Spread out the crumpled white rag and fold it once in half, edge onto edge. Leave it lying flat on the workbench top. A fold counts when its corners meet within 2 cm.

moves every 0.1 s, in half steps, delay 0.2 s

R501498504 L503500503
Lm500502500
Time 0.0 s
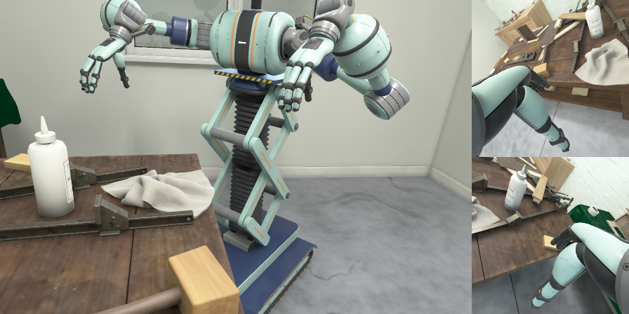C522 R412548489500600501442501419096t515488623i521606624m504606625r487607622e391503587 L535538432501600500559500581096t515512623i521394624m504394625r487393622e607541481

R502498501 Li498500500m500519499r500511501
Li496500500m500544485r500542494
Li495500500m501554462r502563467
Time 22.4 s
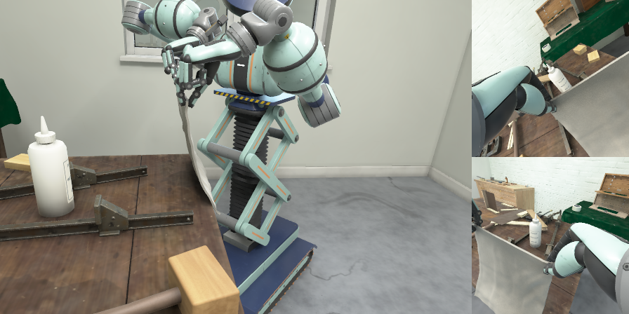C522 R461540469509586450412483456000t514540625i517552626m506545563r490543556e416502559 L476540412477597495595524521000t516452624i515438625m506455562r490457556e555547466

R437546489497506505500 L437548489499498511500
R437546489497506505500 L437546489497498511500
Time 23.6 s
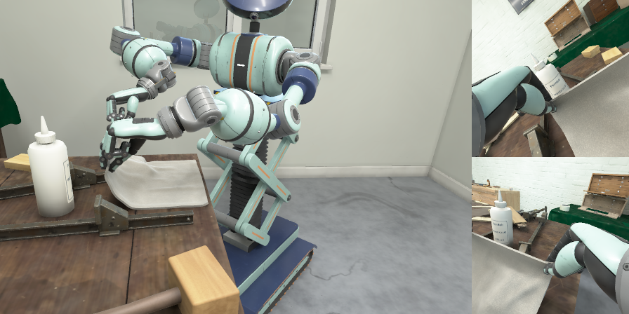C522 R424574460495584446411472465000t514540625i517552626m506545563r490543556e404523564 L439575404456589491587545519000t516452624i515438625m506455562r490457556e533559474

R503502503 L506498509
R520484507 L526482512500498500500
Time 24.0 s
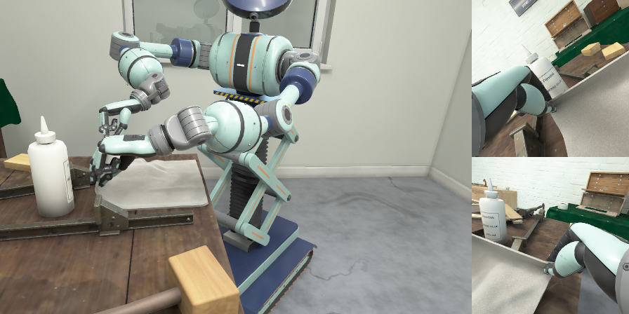C522 R421578460493584446410471466000t514540625i517552626m506545563r490543556e404524564 L437579403454588490586547518000t516452624i515438625m506455562r490457556e532560474

R573460518 L569458517502500493500
R580468521 L577466519502500493500
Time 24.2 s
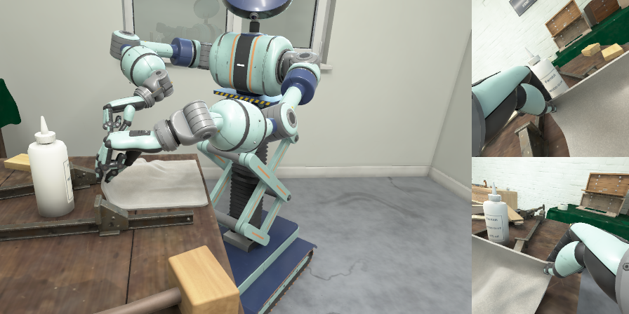C522 R426574461493584446410471466000t514540625i517552626m506545563r490543556e406522562 L441575404456589490587545519000t516452624i515438625m506455562r490457556e537562473

R584482520 L582482520502500491500
R586496519 L586492519504500491500e554506492
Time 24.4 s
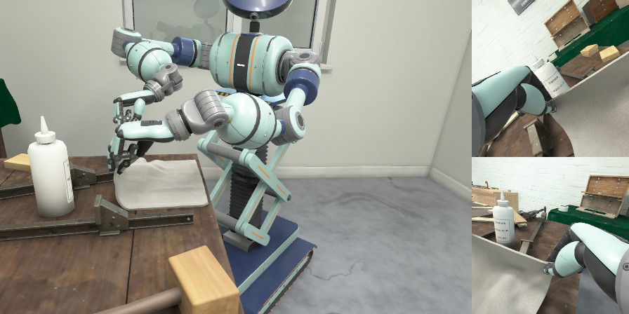C522 R434570463493584446410471466000t514540625i517552626m506545563r490543556e408520560 L449571406458590490588543519000t516452624i515438625m506455562r490457556e544564472

R584512520 L584508520504500491500
R577524519 L577522519504500491500
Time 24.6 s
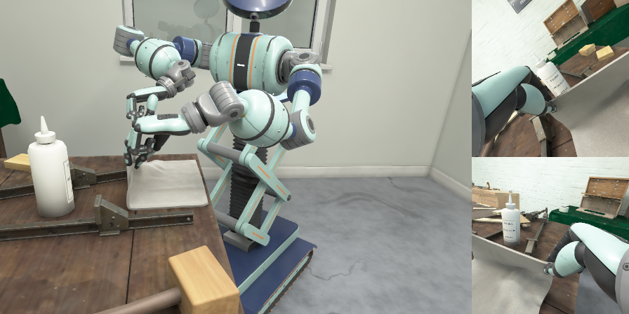C522 R442569465493584446410471466000t514540625i517552626m506545563r490543556e412519556 L457570408461592490590540519000t516452624i515438625m506455562r490457556e552566471

R569534517 L567532518504500491500
R557536514 L559536514502500493500
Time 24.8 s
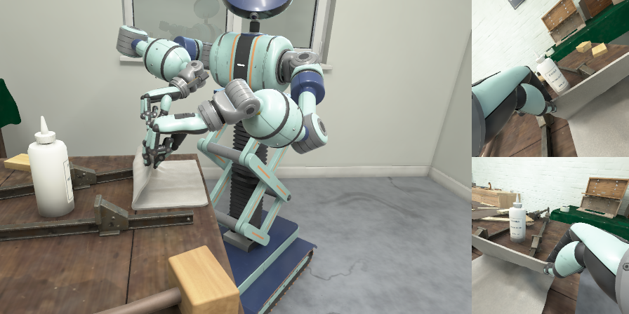C522 R451571466493584446410471466000t514540625i517552626m506545563r490543556e416520552 L466572410464593491591537520000t516452624i515438625m506455562r490457556e559568472

R549536512 L551536512503500495500
R540534510 L542532510501500496500
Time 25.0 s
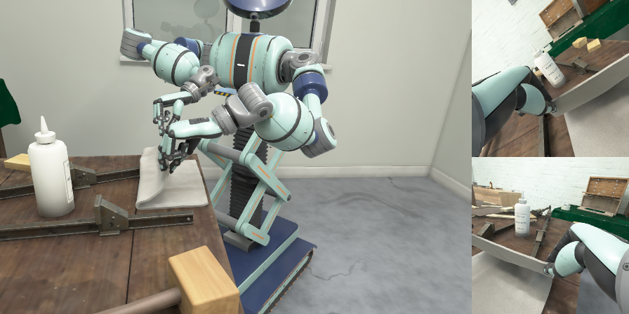C522 R458574468493584446410471466000t514540625i517552626m506545563r490543556e420523548 L473575411467594492592534521000t516452624i515438625m506455562r490457556e565571473

R529524509 L529524509
R518516508 L518514508
